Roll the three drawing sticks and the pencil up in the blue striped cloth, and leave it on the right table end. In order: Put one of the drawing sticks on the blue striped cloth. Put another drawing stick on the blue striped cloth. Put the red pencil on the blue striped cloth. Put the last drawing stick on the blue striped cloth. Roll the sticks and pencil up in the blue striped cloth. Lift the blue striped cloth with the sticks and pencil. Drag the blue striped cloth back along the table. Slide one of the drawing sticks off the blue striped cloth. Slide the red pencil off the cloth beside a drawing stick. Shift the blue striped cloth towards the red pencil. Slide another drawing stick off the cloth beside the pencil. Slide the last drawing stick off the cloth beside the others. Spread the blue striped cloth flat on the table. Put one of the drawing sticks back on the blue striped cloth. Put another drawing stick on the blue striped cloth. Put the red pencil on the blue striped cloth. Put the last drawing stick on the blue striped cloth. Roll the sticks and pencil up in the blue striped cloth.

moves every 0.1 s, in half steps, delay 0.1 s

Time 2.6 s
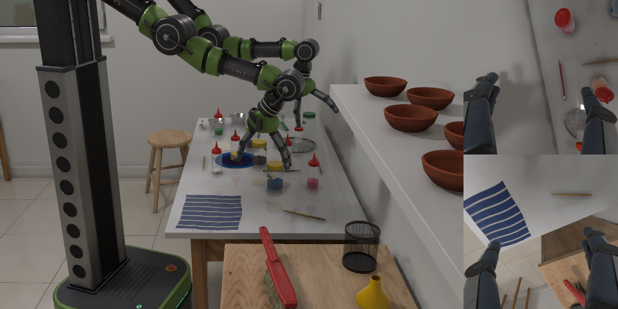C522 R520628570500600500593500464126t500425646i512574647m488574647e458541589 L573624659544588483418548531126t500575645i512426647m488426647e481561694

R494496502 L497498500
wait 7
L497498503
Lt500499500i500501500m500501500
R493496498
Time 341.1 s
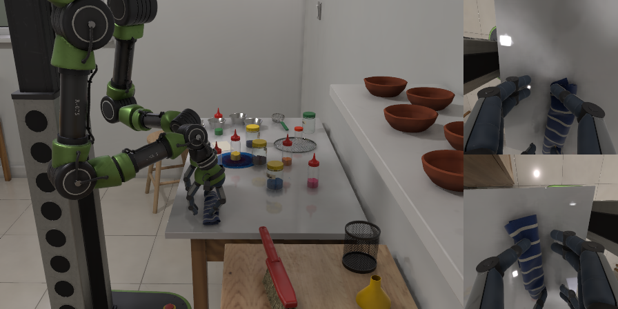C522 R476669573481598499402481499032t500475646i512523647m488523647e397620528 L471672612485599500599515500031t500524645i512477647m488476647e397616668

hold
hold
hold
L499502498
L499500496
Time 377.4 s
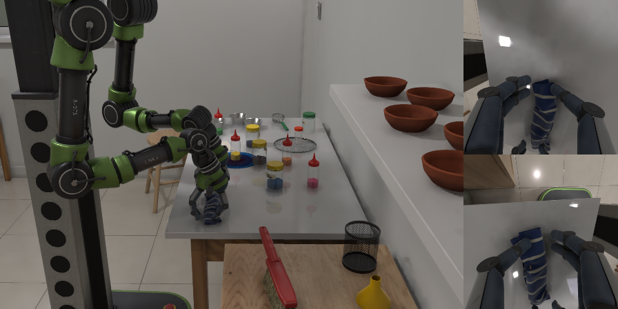C522 R478671569481598499402481499031t500476645i512523647m488523647e395619529 L479670614484599500599516500031t500525646i512477647m488476647e400618662

hold
hold
hold
hold
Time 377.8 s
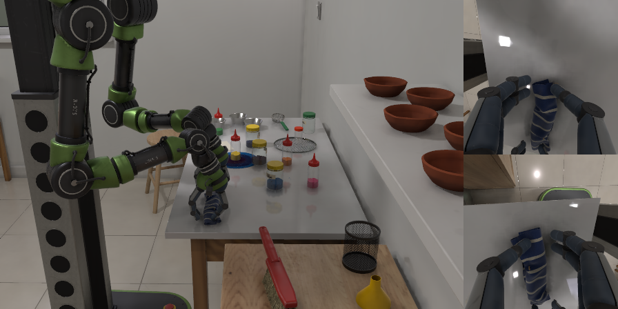C522 R478671569481598499402481499031t500476645i512523647m488523647e395619529 L479670614484599500599516500031t500525646i512477647m488476647e400618662

hold
hold
L499502498
hold
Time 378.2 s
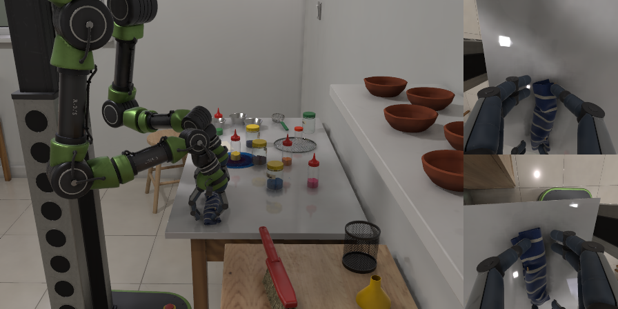C522 R478671569481598499402481499031t500476645i512523647m488523647e395619529 L479670614484599500599516500031t500525646i512477647m488476647e400618662

hold
L498502501
hold
hold
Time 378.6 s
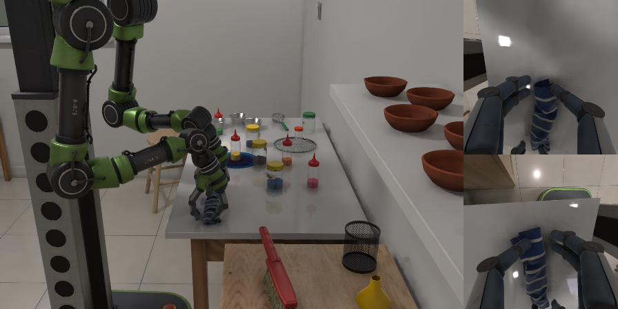C522 R478671569481598499402481499031t500476645i512523647m488523647e395619529 L479670613485599500599515500031t500525646i512477647m488476647e400618662

L497500500
hold
L499500498
hold
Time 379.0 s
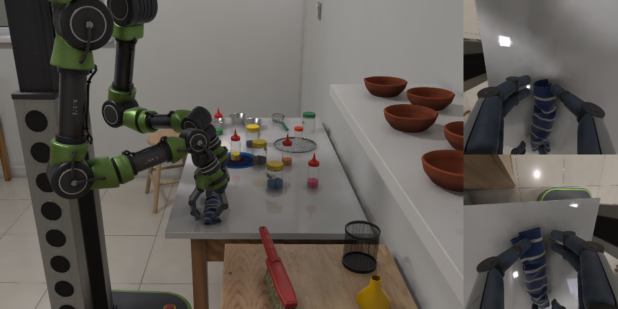C522 R478671569481598499402481499031t500476645i512523647m488523647e395619529 L479670613484599500599516500031t500525646i512477647m488476647e400618662

L500502500
hold
hold
hold
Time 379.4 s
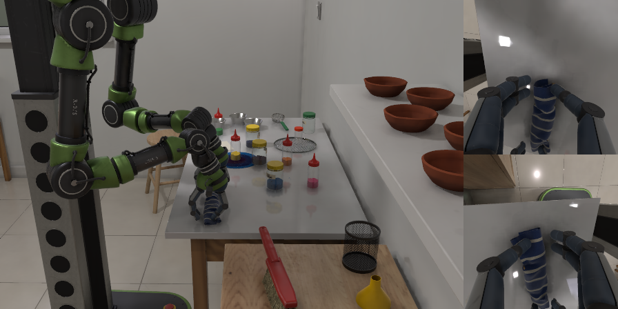C522 R478671569481598499402481499031t500476645i512523647m488523647e395619529 L479671613484599500599516500031t500525646i512477647m488476647e400618662

hold
hold
hold
Lt500500499
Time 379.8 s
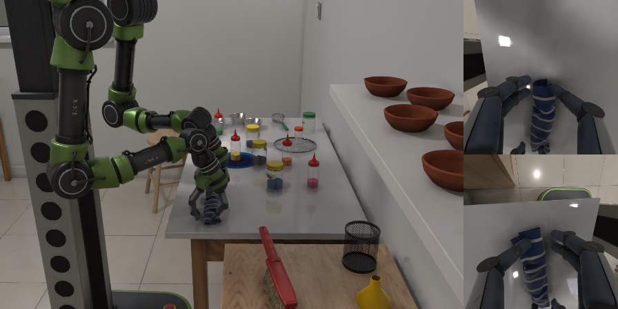C522 R478671569481598499402481499031t500476645i512523647m488523647e395619529 L479671613484599500599516500031t500525646i512477647m488476647e400618662

hold
hold
hold
Lt500500501
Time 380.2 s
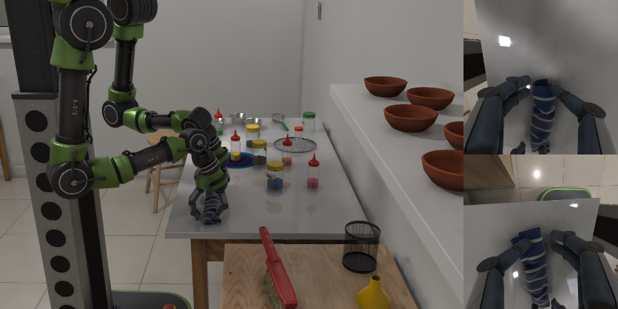C522 R478671569481598499402481499031t500476645i512523647m488523647e395619529 L479671613484599500599516500031t500524645i512477647m488476647e400618662

hold
hold
hold
hold
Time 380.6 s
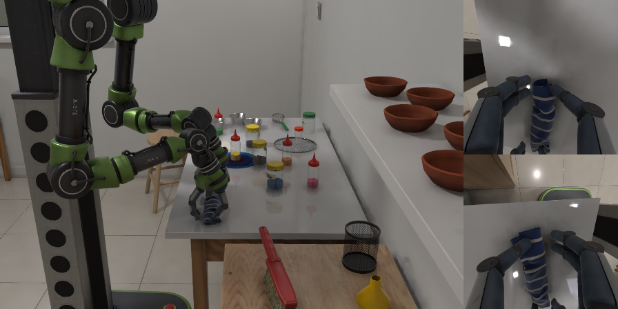C522 R478671569481598499402481499031t500476645i512523647m488523647e395619529 L479671613484599500599516500031t500524646i512477647m488476647e400618662

hold
hold
hold
hold
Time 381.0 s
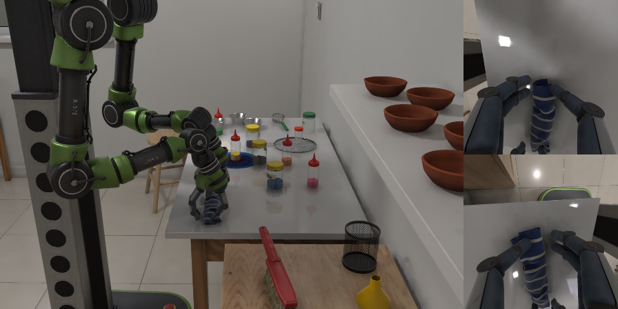C522 R478671569481598499402481499031t500476645i512523647m488523647e395619529 L479671613484599500599516500031t500524646i512477647m488476647e400618662

hold
hold
hold
L500494500
L500490500t500501500
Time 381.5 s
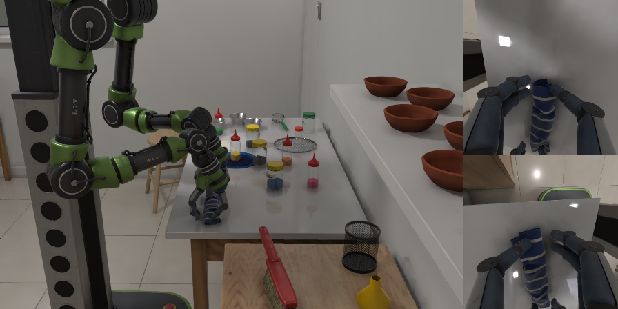C522 R478671569481598499402481499031t500476645i512523647m488523647e395619529 L479671613484599500599516500031t500524646i512477647m488476647e400618662

L500482500
L503478500500500497500
L506480501499500493500
L507484499501500489500t500499500
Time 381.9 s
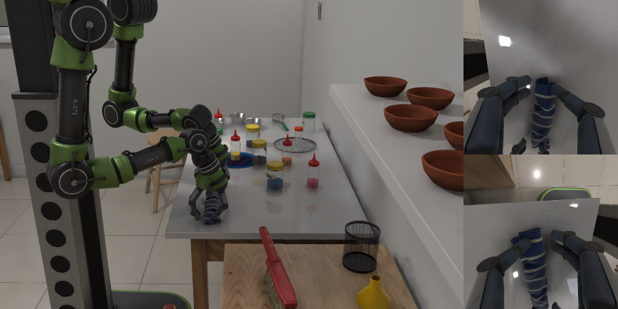C522 R478671569481598499402481499031t500476645i512523647m488523647e395619529 L480668614485599500599515501032t500525646i512477647m488476647e400618662

L510488500500500487500
L511490501500500484500
L513494500500500484500
L513496500500500484500
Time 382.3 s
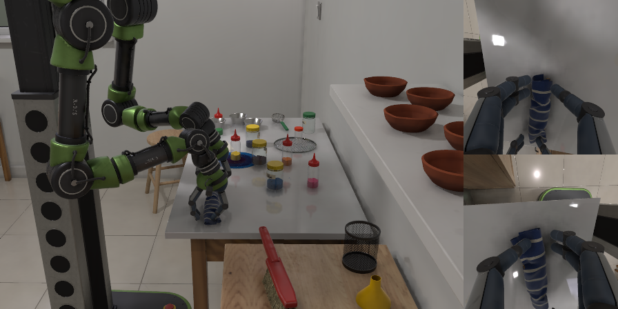C522 R478671569481598499402481499031t500476645i512523647m488523647e395619529 L481666614492600500600508501031t500524646i512477647m488476647e399618663

L509496498
L504498499499500493500
L503498500
hold
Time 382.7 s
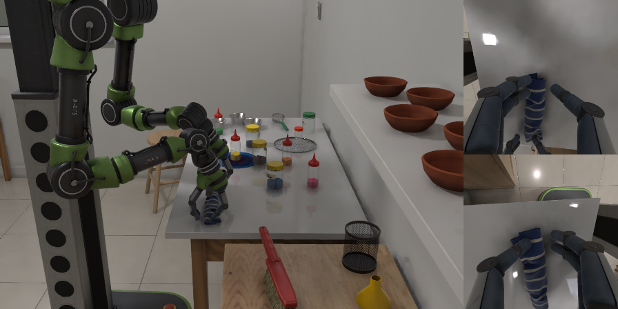C522 R478671569481598499402481499031t500476645i512523647m488523647e395619529 L484665613499600500600501501031t500524646i512477647m488476647e398617665

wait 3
Lt500501500
Lt500508502i500493502m500493502
Lt500524504i500476504m500478504
Lt500536503i500462502m500460502
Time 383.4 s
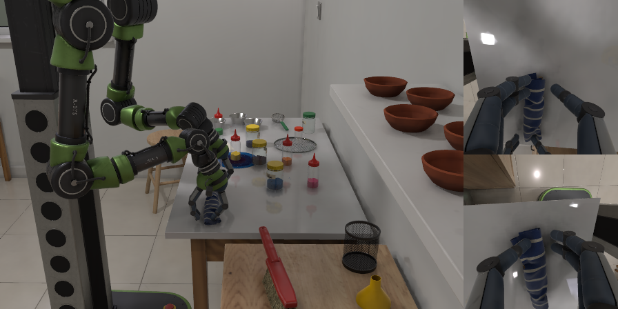C522 R478671569481598499402481499031t500476645i512523647m488523647e395619529 L484665613500600500600500501033t500526646i512475647m488475647e398617665

Lt500541498i500462499m500459498
Li500474496m500473496
Lt500516496i500483496m500485496
Lm500493498
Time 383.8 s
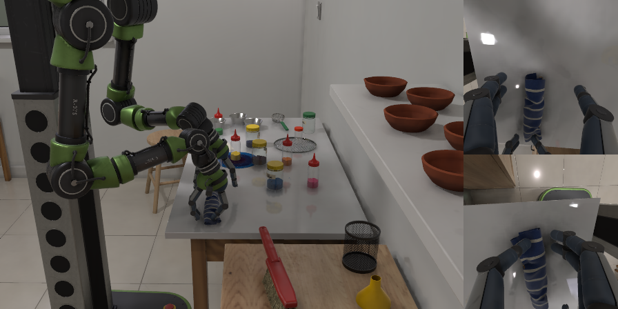C522 R478671569481598499402481499031t500476645i512523647m488523647e395619529 L484665613500600500600500501118t500569648i512435649m488433649e398617665

Lt500503499
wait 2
Lt500496500i500504500m500504500
Lt500495500i500505500m500505500
Lt500495500i500505500
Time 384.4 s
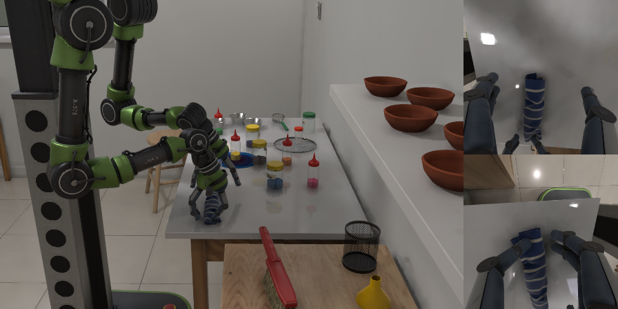C522 R478671569481598499402481499031t500476645i512523647m488523647e395619529 L484665613500600500600500501126t500574646i512427647m488427647e398617665

Li500501500m500501500
Lt500492502i500506501m500506501
Lt500498500i500502500m500502500
Lt500494501i500506501m500505501
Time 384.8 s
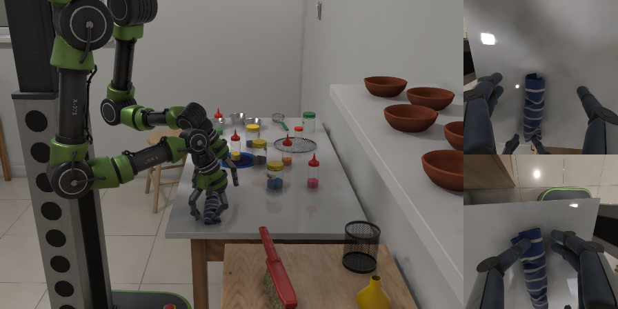C522 R478671569481598499402481499031t500476645i512523647m488523647e395619529 L484665613500600500600500501116t500567647i512434647m488433647e398617665

L497502500t500496499i500504499m500504499
L498504501t500491499i500510499m500510499
Lt500491499i500510499m500510499
L500504500t500490500i500511500m500511500
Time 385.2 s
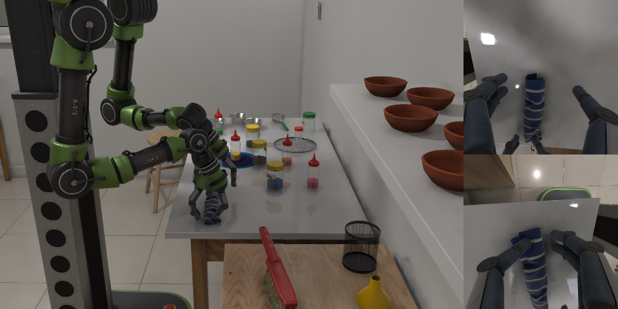C522 R478671569481598499402481499031t500476645i512523647m488523647e395619529 L484666614500600500600500501100t500559646i512442647m488441647e398617665

L500506500t500489500i500512500m500512500
L500506500500498497500t500489500i500512500m500512500
Lt500490500i500512500m500512500
Lt500489500i500512500m500512500
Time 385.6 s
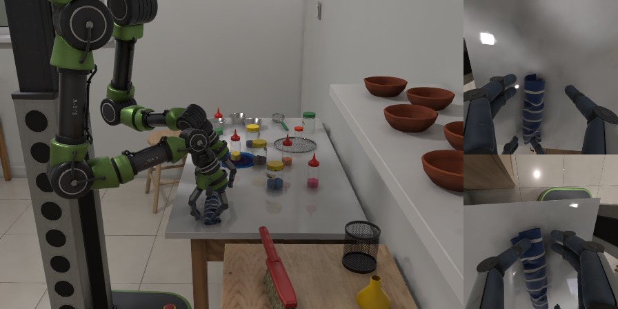C522 R478671569481598499402481499031t500476645i512523647m488523647e395619529 L484667614500600500600500501074t500546646i512456647m488455647e398617665

Lt500489500i500512500m500512500
Lt500488500i500512500m500512500
L500500500t500488500i500512500m500512500
Lt500487500i500512500m500512500
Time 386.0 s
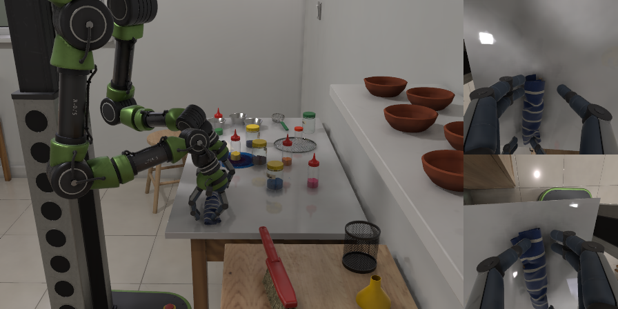C522 R478671569481598499402481499031t500476645i512523647m488523647e395619529 L484667614501600500600499501047t500533646i512469647m488469647e397617665

Lt500487500i500512500m500512500
Lt500495498i500504499m500504499
Lt500488495i500510497m500510497
Lt500498500i500501500m500501500
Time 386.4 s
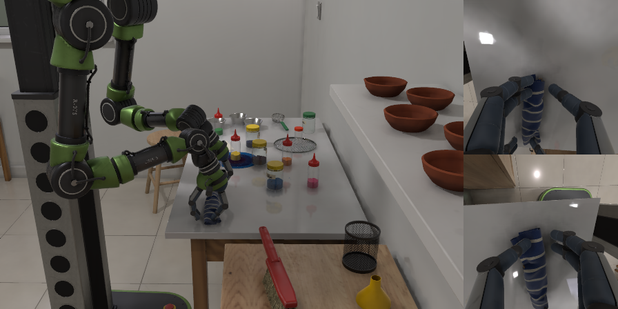C522 R478671569481598499402481499031t500476645i512523647m488523647e395619529 L484667614501600500600499501024t500521645i512480646m488480646e397617665

Lt500491498i500506499m500506499
Lt500487495i500510497m500510497
Lt500500501i500501500m500501500
Lt500497500i500504500m500504500
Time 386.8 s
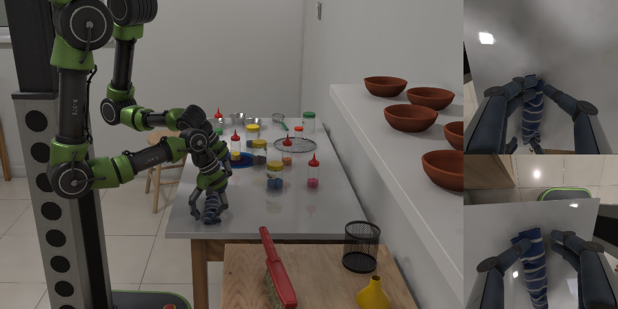C522 R478671569481598499402481499031t500476645i512523647m488523647e395619529 L484667614501600500600499501003t500509641i512489644m488488644e397617665

Lt500509505i500494503m500495503
hold
Lt500506502
hold
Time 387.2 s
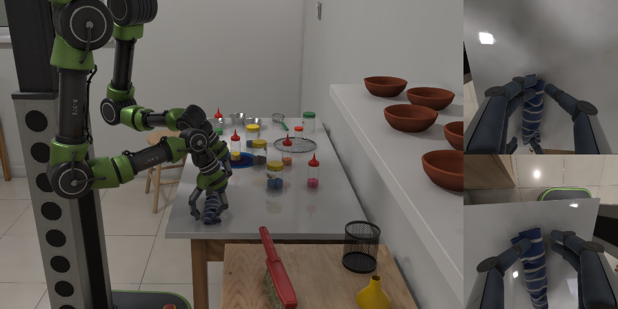C522 R478671569481598499402481499031t500476645i512523647m488523647e395619529 L484667614501600500600499501014t500516646i512485647m488485647e397617665

Lm500499500
hold
hold
hold
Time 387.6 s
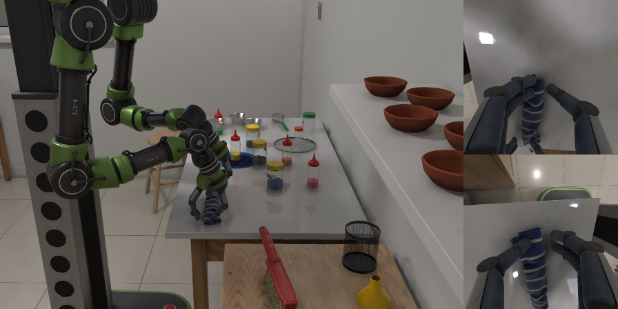C522 R478671569481598499402481499031t500476645i512523647m488523647e395619529 L484667614501600500600499501017t500518646i512484647m488484647e397617665

hold
hold
hold
hold
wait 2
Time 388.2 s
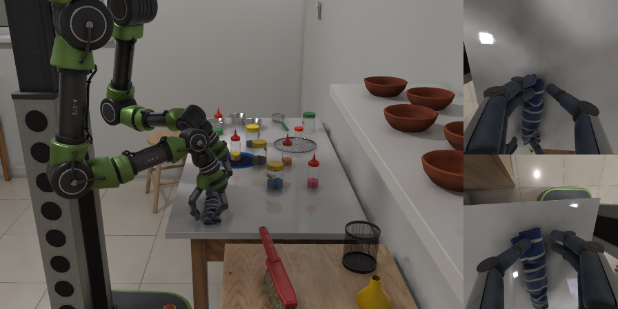C522 R478671569481598499402481499031t500476645i512523647m488523647e395619529 L484667614501600500600499501017t500518646i512484647m488484647e397617665

hold
hold
hold
hold
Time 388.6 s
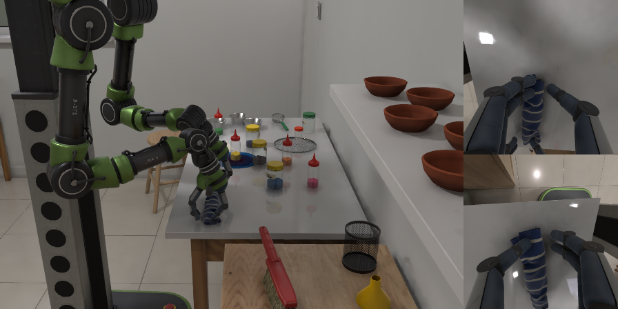C522 R478671569481598499402481499031t500476645i512523647m488523647e395619529 L484667614501600500600499501017t500518646i512484647m488484647e397617665

hold
hold
hold
R500502500
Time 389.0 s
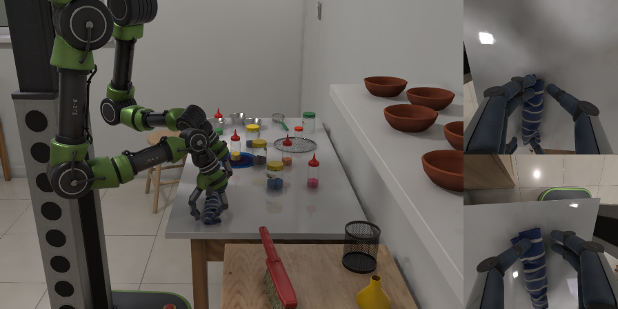C522 R478671569481598499402481499031t500476645i512523647m488523647e395619529 L484667614501600500600499501017t500518646i512484647m488484647e397617665

R498504501
R497504500
R497504500t500499500
R497504500
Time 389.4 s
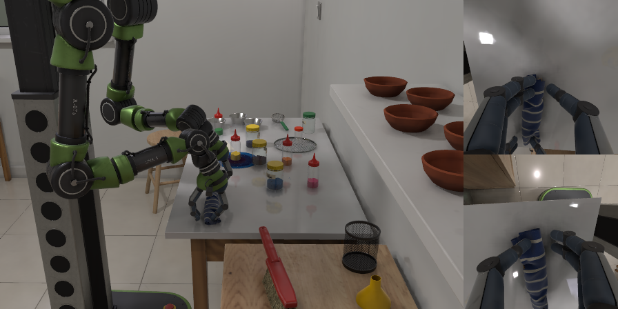C522 R478672569481598499402481499031t500476645i512523647m488523647e395619529 L484667614501600500600499501017t500518646i512484647m488484647e397617665

hold
R497504500501500502500
hold
R499502498
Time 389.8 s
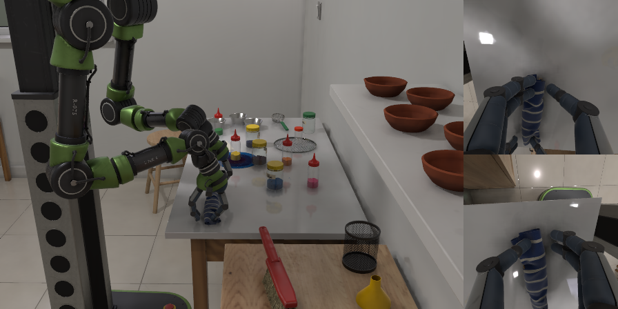C522 R478672569481598499402481499031t500476645i512523647m488523647e395619529 L484667614501600500600499501017t500518646i512484647m488484647e397617665

Rt500498501
hold
hold
hold
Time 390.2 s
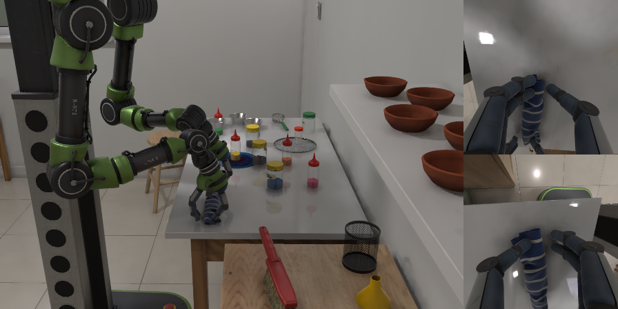C522 R478672569481598500402481499031t500476645i512523647m488523647e395619529 L484667614501600500600499501017t500518646i512484647m488484647e397617665

hold
L498502504t500498499i500502499m500502499
L499502508t500494498i500505499m500504499
Rt500497501 L498504517501502502500t500498500i500502500m500501500
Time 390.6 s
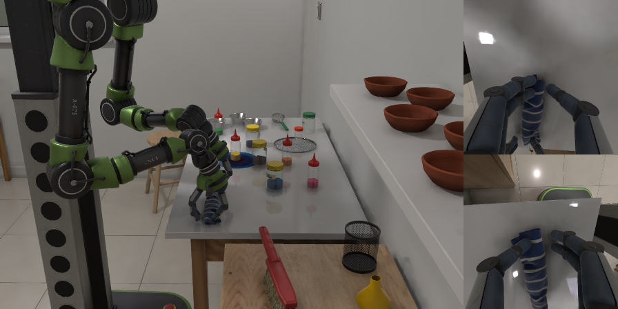C522 R478672569481598500402481499031t500476645i512523647m488523647e395619529 L484667614501600500600499501015t500517645i512484646m488484646e397617665

L498506523t500494498i500505499m500505499
L496510527t500500501i500501500m500502500
L496512524t500497499i500503499m500503499
L497518518t500502502i500499501m500500501
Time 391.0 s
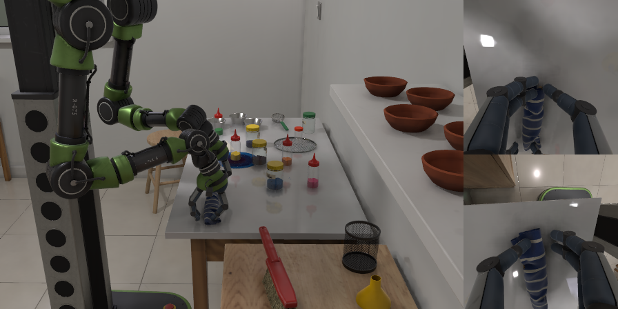C522 R478672569481598500402481499031t500476645i512523647m488523647e395619529 L484668618500600500600500500007t500512644i512488646m488488646e395616665

L499522511t500498499i500502499m500502499
L499520506t500502501i500499501m500498501
Rt500497501 L500516503m500499500
Lm500499501
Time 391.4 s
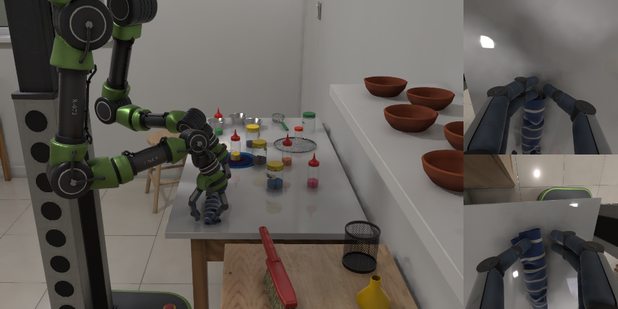C522 R478672569481598500402481499031t500476645i512523647m488523647e395619529 L484672620500600500600500501007t500513645i512488646m488488646e393616665

hold
hold
hold
hold
L501500494
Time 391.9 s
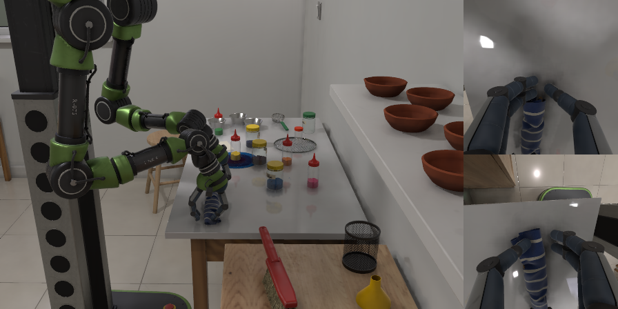C522 R478671569481598500402481499031t500476645i512523647m488523647e395619529 L484673620500600500600500501009t500514645i512487647m488488647e393616665

L500500490
L500498487
L499498486
Rt500496501 L499498486
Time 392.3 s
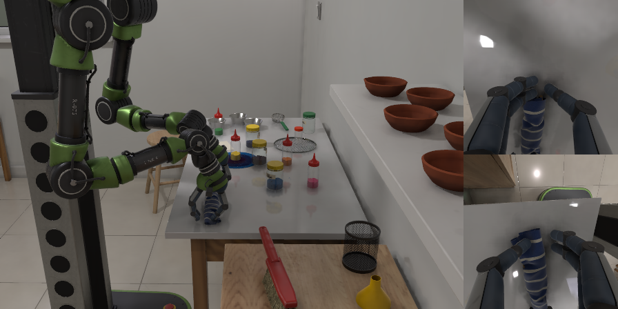C522 R478671569481598500402481499031t500476645i512523647m488523647e395619529 L484673619500600500600500501009t500514645i512487647m488488647e394616665

L499500486
L500500487
L501500486
L501498486
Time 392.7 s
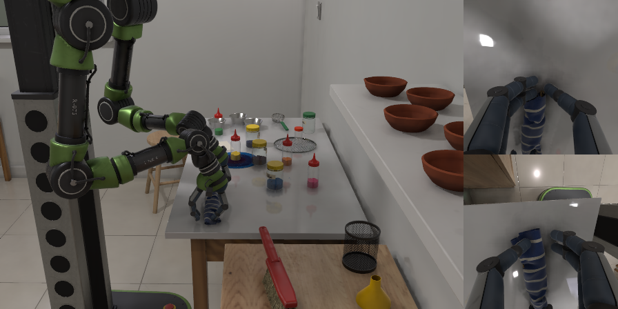C522 R478671569481598500402481499031t500475645i512523647m488523647e395619529 L484673616500600500600500501009t500514645i512487647m488488647e395616666

L500498484
L500498484
L499498486
L500498490
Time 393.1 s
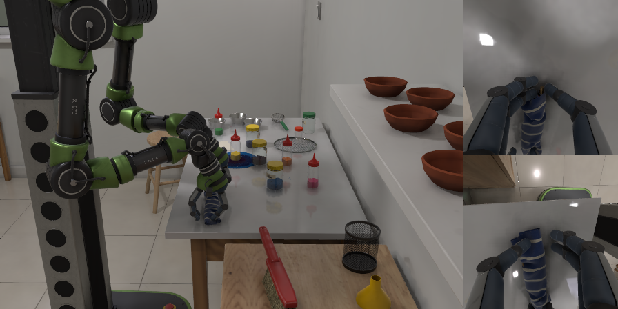C522 R478671569481598500402481499031t500475645i512523647m488523647e395619529 L484672614500600500600500501009t500514645i512487647m488488647e397617665

hold
L499500498
hold
hold
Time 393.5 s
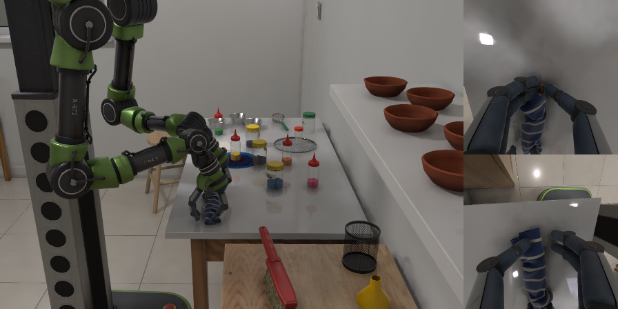C522 R478671569481598500402481499031t500475645i512523647m488523647e395619529 L484672613500600500600500501009t500514645i512487647m488488647e398617665

hold
hold
hold
hold
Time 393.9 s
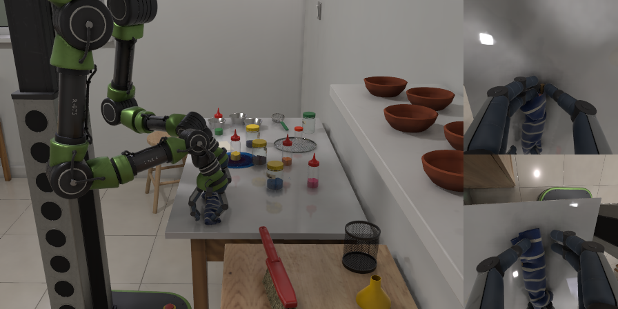C522 R478671569481598500402481499031t500475645i512523647m488523647e395619529 L484672613500600500600500501009t500514645i512487647m488488647e398617665

hold
hold
hold
hold
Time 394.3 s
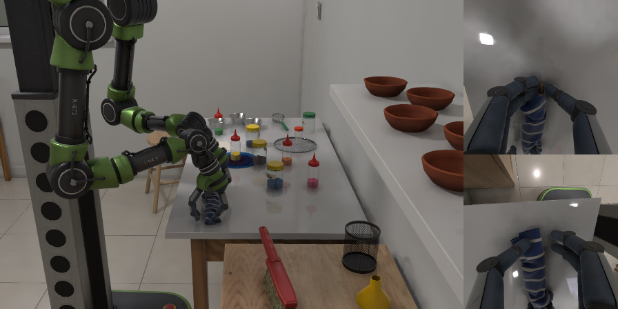C522 R478671569481598500402481499031t500475645i512523647m488523647e395619529 L484672613500600500600500501009t500514645i512487647m488488647e398617665

hold
hold
hold
hold
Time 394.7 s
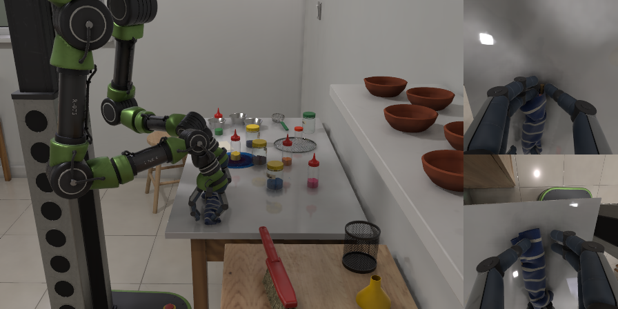C522 R478671569481598500402481499031t500475645i512523647m488523647e395619529 L484672613500600500600500501009t500514645i512487647m488488647e398617665

hold
hold
hold
hold
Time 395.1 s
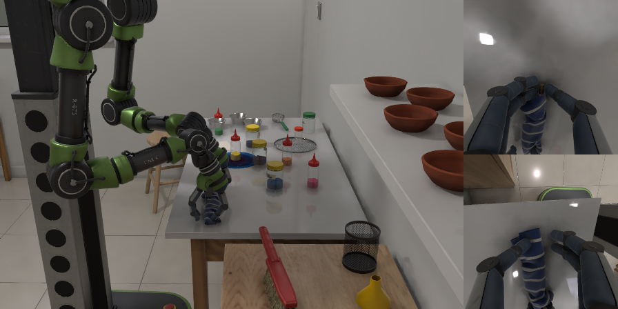C522 R478671569481598500402481499031t500475645i512523647m488523647e395619529 L484672613500600500600500501009t500514645i512487647m488488647e398617665

hold
hold
hold
hold
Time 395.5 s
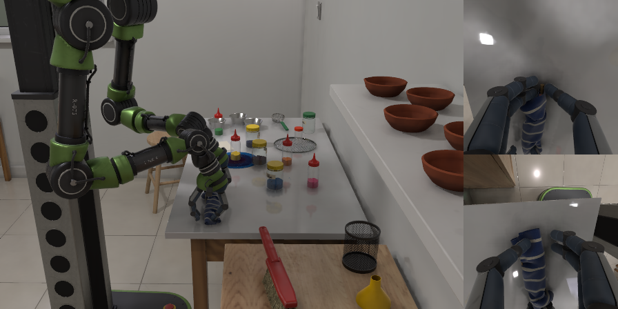C522 R478671569481598500402481499031t500475645i512523647m488523647e395619529 L484672613500600500600500501009t500514645i512487647m488488647e398617665

hold
Rt500496501
hold
hold
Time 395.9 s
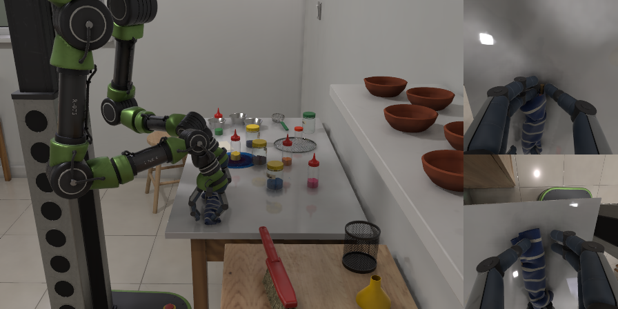C522 R478671569481598500402481499031t500475645i512523647m488523647e395619529 L484672613500600500600500501009t500514645i512487647m488488647e398617665

hold
hold
hold
hold
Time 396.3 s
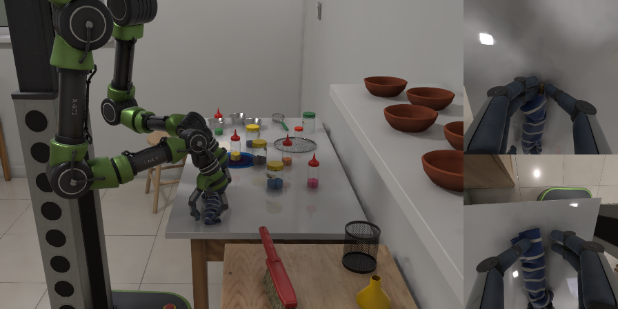C522 R478671569481598500402481499031t500475645i512523647m488523647e395619529 L484672613500600500600500501009t500514645i512487647m488488647e398617665

hold
hold
hold
hold
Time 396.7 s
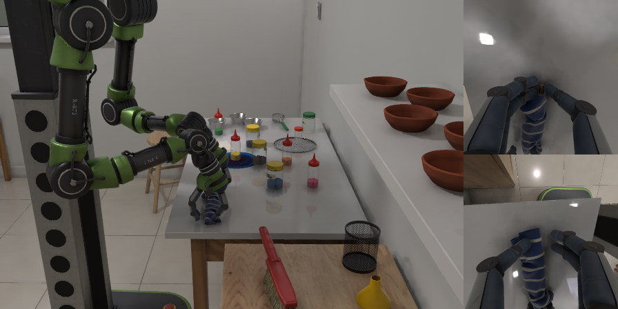C522 R478671569481598500402481499031t500475645i512523647m488523647e395619529 L484672613500600500600500501009t500514645i512487647m488488647e398617665

hold
hold
hold
hold
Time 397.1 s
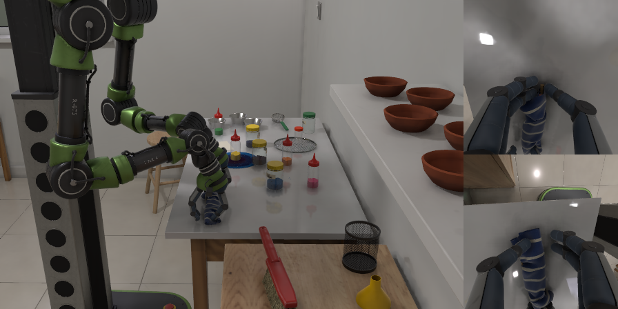C522 R478671569481598500402481499031t500475645i512523647m488523647e395619529 L484672613500600500600500501009t500514645i512487647m488488647e398617665

hold
hold
hold
hold
